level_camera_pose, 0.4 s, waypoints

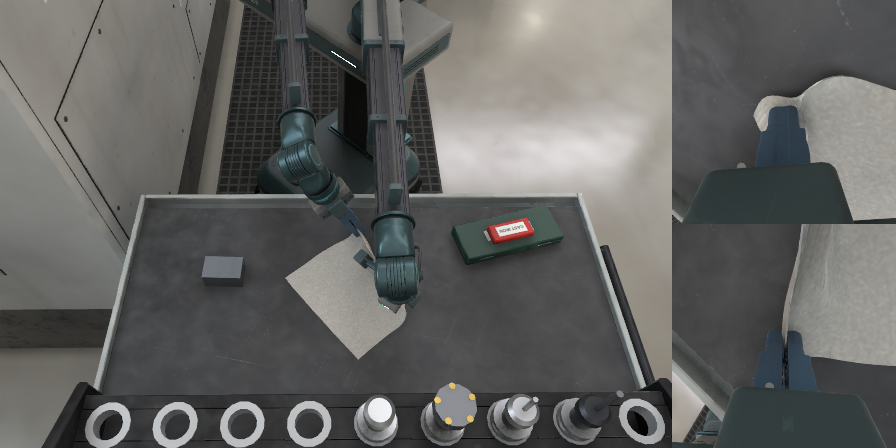R 52 956 622, 49 87 -7, -79 41 -46, 2. L 137 973 467, 15 94 30, -56 33 -76, 0. Camera 996, 0 83 55, 100 0 0
R513739406549587493421541454002 L534743367515594530444533424000

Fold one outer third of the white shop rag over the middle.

R517738407551586493422543454000 L537741368531591527440541431000
